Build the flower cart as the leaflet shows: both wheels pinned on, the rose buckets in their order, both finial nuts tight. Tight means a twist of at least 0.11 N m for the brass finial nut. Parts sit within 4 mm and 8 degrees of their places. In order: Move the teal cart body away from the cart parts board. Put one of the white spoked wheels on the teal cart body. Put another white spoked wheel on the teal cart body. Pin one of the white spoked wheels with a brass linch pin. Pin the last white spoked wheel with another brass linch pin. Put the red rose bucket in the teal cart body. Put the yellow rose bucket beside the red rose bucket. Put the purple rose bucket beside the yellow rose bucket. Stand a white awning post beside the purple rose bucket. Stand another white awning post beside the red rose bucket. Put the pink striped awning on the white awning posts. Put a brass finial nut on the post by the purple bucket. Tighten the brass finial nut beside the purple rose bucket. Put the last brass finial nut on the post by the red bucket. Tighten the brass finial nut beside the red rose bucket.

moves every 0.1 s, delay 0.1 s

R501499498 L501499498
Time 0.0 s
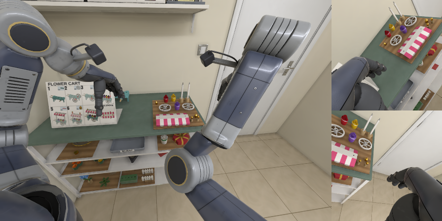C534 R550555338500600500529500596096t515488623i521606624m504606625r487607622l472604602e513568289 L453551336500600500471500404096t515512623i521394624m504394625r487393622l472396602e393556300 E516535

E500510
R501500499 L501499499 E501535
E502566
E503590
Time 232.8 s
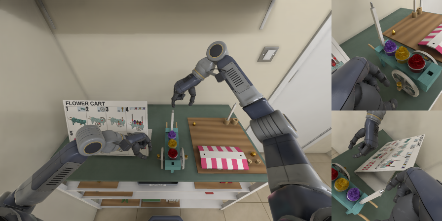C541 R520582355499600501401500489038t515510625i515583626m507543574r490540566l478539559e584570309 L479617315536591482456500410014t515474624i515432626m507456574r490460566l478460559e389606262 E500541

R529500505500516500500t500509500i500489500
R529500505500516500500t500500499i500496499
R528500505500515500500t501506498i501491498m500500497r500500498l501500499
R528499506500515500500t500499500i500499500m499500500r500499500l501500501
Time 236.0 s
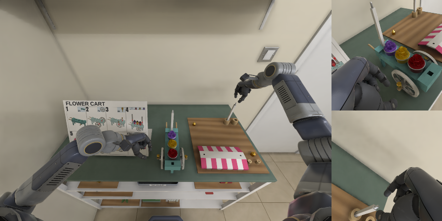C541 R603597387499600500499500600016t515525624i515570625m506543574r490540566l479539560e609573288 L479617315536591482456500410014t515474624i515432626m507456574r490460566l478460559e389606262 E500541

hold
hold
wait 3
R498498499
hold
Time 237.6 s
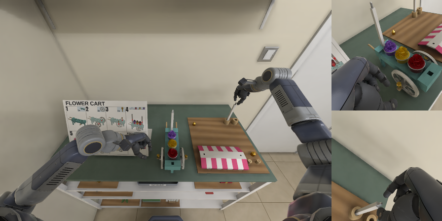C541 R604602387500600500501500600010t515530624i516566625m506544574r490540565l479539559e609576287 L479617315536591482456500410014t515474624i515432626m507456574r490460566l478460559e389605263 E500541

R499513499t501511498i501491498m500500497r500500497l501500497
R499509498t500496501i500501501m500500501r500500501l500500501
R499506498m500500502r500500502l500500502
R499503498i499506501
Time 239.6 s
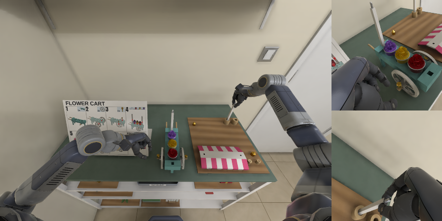C541 R604609387500600500501500600000t515537624i516559625m506544572r490540563l479539557e609580286 L479617315536591482456500410014t515474624i515432626m507456574r490460566l478460559e389605263 E500541

Rm500500497l501500498
Rm500500497r500500497l500500498
Rm500500497r500500497l500500498
hold
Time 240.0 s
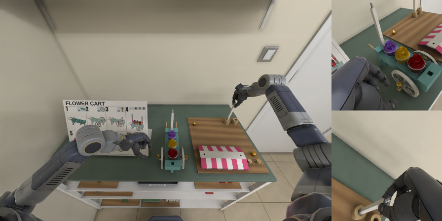C541 R604609387500600500501500600000t515537624i516558625m506544568r490540561l479540555e609580286 L479617315536591482456500410014t515474624i515432626m507456574r490460566l478460559e389605263 E500541

Rm500500497r500501498l500501498
hold
Rm500500497r500501498l500501498
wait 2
R500496499m500501499r499502499l500501499
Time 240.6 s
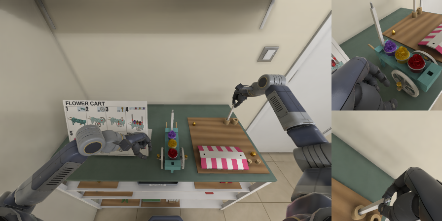C541 R604609387500600500501500600000t515537624i516558625m506544564r490541557l478541552e609580286 L479617315536591482456500410014t515474624i515432626m507456574r490460566l478460559e389605263 E500541

R500493499
R500491499
R499491499
R499490499
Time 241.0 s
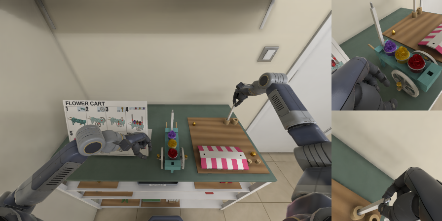C541 R604606387500600500501500600000t515537624i516558625m507545563r490543556l478542550e609579287 L479617315536591482456500410014t515474624i515432626m507456574r490460566l478460559e389605263 E500541

R499489499
R499487498e501490502
R499485498
R500484498
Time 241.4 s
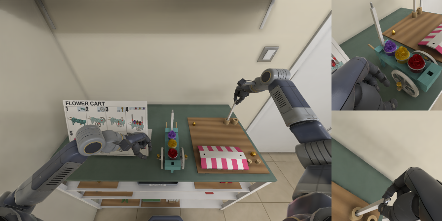C541 R604602387500600500501500600000t515537624i516558625m507545563r490543556l478542550e609576287 L479617315536591482456500410014t515474624i515432626m507456574r490460566l478460559e389606262 E500541

R500484499
R500490499
hold
R500499499
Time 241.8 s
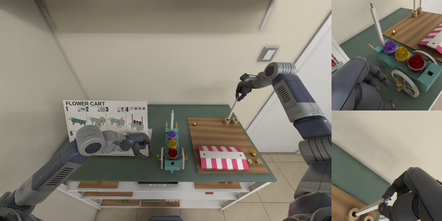C541 R604597387500600500501500600000t515537624i516558625m507545563r490543556l478542550e609573288 L479617315536591482456500410014t515474624i515432626m507456574r490460566l478460559e389606262 E500541

hold
R499498498
R498496495500499500500
R498493491500498500500
R496489487500497500500
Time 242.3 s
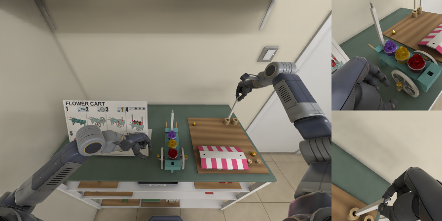C541 R604596386500600500500500600000t515537624i516558625m507545563r490543556l478542550e609573288 L479617315536591482456500410014t515474624i515432626m507456574r490460566l478460559e389606262 E500541

R494488484500495500500
R491487481500493500500
R489488477500492501500
R485488475500490501500e508501488
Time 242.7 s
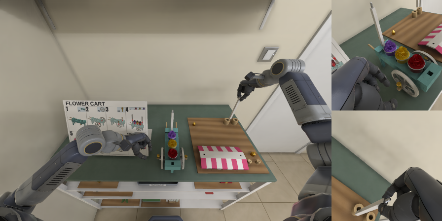C541 R601591380500600500493500600000t515537624i516558625m507545563r490543556l478542550e612573284 L479617315536591482456500410014t515474624i515432626m507456574r490460566l478460559e389606262 E500541

R482488473500488500500
R479489472500486500500
R476490471499485500500
R475491471499484500500
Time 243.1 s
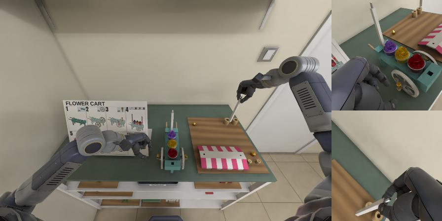C541 R594586369500600501475499597000t515537624i516558625m507545563r490543556l478542550e616575278 L479617315536591482456500410014t515474624i515432626m507456574r490460566l478460559e389606263 E500541

R474492472500484501500e503502493
R474493472500485501500
R475495471499486500500
R474496471499485500500
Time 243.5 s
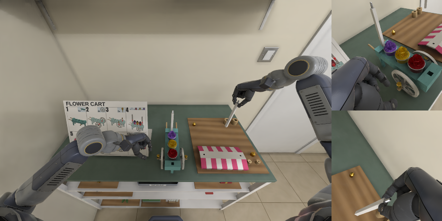C541 R583584356500600501453499588000t515537624i516558625m507545563r490543556l478542550e617577275 L479618315536591482456500410014t515474624i515432626m507456574r490460566l478460559e389606262 E500541

R473496472500485501500
R472496472500485501500
R471496472499485500500
R470496472499484500500e499500503
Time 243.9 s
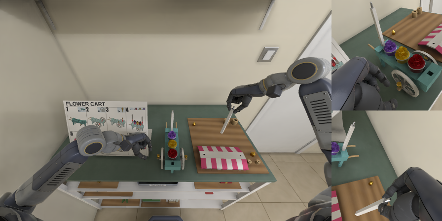C541 R571582344500600501434499575000t515537624i516558625m507545563r490543556l478542550e617580273 L479618315536591482456500410014t515474624i515432626m507456574r490460566l478460559e389606262 E500541

R470496473500484500500
R470497473500485500500
R470498474499485501500
R470498475499486501500
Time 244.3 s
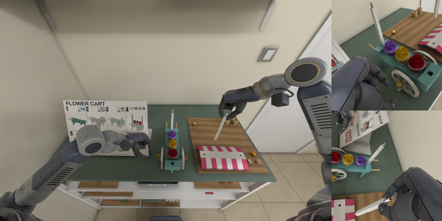C541 R558580332500600501418500558000t515537624i516558625m507545563r490543556l478542550e616580275 L479617315536591482456500410014t515474624i515432626m507456574r490460566l478460559e389606263 E500541

R471499477500487500500e495499509
R472499479500488500500
R473499481500489500500
R473500483500490500500
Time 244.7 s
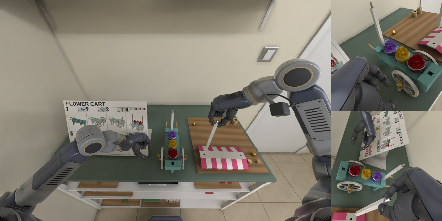C541 R545580323500600501408500540000t515538624i516558625m507545563r490543556l478542550e614580279 L479617315536591482456500410014t515474624i515432626m507456574r490460566l478460559e389606263 E500541

R473501484499490501500
R473501486499490501500
R473500487500491501500e490495515
R473500487500491501500
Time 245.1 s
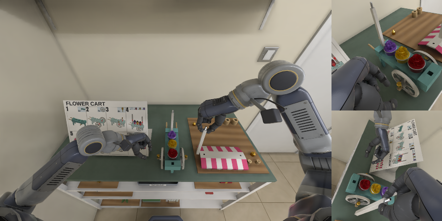C541 R533581316500600500403500525000t515538624i516558625m507545563r490543556l478542550e609580286 L479617315536591482456500410014t515474624i515432626m507456574r490460566l478460559e389606263 E500541

R473500488500491501500
R474500489500492501500
R476501490500493501500
R479502492500494500500
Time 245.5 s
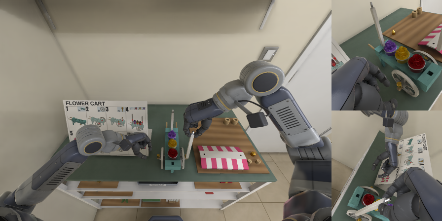C541 R521580311499600500401499512000t515538624i516558625m507545563r490543556l478542550e604578293 L479617315536591482456500410014t515474624i515432626m507456574r490460566l478460559e389605263 E500541

R482501494500496500500
R485501496500497501500
R487503497e494498505
R490504497
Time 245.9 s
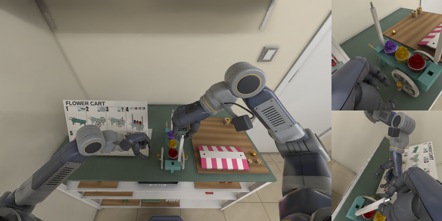C541 R513581309498600499400498505000t515538624i516558625m507545563r490543556l478542550e599577298 L479617315536591482456500410014t515474624i515432626m507456574r490460566l478460559e389605263 E500541

R492504497
R494504497
R496504498
R498504498
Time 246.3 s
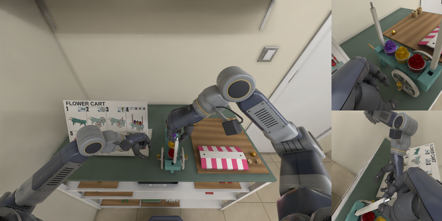C541 R509584308498600499400498504000t515538624i516558625m507545563r490543556l478542550e597577299 L479617315536591482456500410014t515474624i515432626m507456574r490460566l478460559e389606263 E500541

R499503499
R500501499
hold
hold
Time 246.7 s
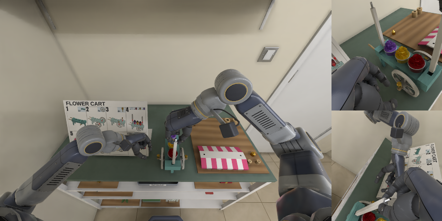C541 R508585308498600499400498504000t515538624i516558625m507545563r490543556l478542550e597578299 L479617315536591482456500410014t515474624i515432626m507456574r490460566l478460559e389606262 E500541

hold
hold
R501500499
hold
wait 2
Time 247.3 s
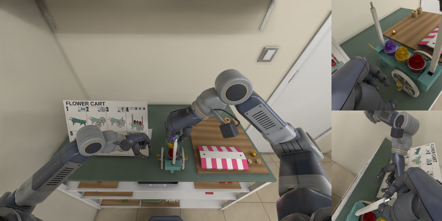C541 R508585308498600499400498504000t515538624i516558625m507545563r490543556l478542550e597578299 L479617315536591482456500410014t515474624i515432626m507456574r490460566l478460559e389606262 E500541

hold
R500500499
R499501500
R499502500
R499502499
R500501499
R500501499
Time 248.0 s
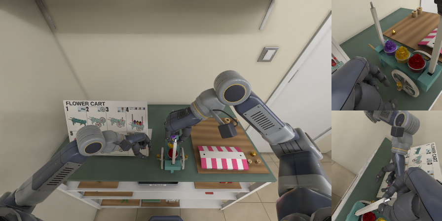C541 R508586308498600499400498504000t515538624i516558625m507545563r490543556l478542550e597579299 L479617315536591482456500410014t515474624i515432626m507456574r490460566l478460559e389606262 E500541

R499502499
hold
hold
hold
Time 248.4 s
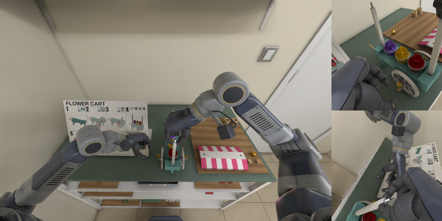C541 R507587308498600499400498504000t515538624i516558625m507545563r490543556l478542550e597580299 L479617315536591482456500410014t515474624i515432626m507456574r490460566l478460559e389606262 E500541

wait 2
R500501499
hold
R499502499t500511496
hold
R500502499
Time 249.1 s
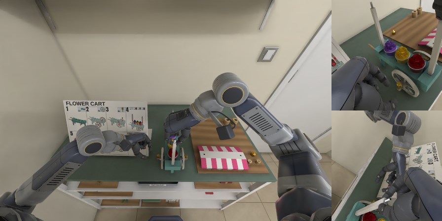C541 R507587308498600499400498504000t515538624i516558625m507545563r490543556l478542550e597580299 L479617315536591482456500410014t515474624i515432626m507456574r490460566l478460559e389606262 E500541

hold
R501502499
hold
hold
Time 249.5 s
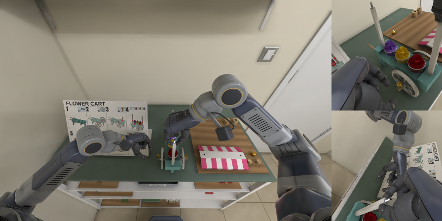C541 R507588308498600499400498504000t514538624i516558625m507545563r490543556l478542550e597581298 L479617315536591482456500410014t515474624i515432626m507456574r490460566l478460559e389606262 E500541

R500500499
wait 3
R501501499
R501503499
R500503499
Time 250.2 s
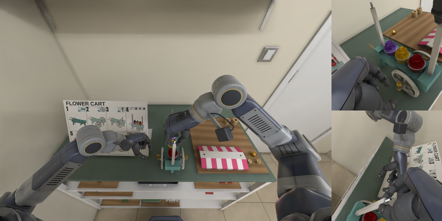C541 R507589308498600499400498504000t514538624i516558625m507545563r490543556l478542550e597581298 L479617315536591482456500410014t515474624i515432626m507456574r490460566l478460559e389606262 E500541

R500503499
R500503499
R500503499
R500504498
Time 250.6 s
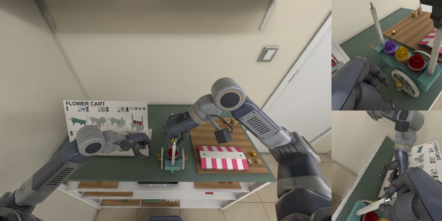C541 R507591308498600499400498504000t514538624i516558625m507545563r490543556l478542550e597582298 L479617315536591482456500410014t515474624i515432626m507456574r490460566l478460559e389606263 E500541

R500504498
R500503499
R500503499
R500504499
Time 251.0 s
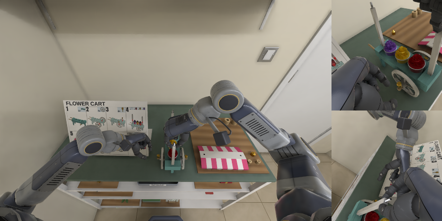C541 R507592308498600499400498504000t514538624i516558625m507545563r490543556l478542550e597584297 L479617315536591482456500410014t515474624i515432626m507456574r490460566l478460559e389606262 E500541

R500503499
hold
hold
R501500498t502511497
R501501498
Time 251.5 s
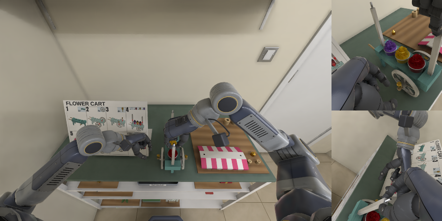C541 R507594308498600499400498504000t514538624i516558625m507545563r490543556l478542550e597585297 L479617315536591482456500410014t515474624i515432626m507456574r490460566l478460559e389606263 E500541

R500502499
R500502499
hold
R501501499
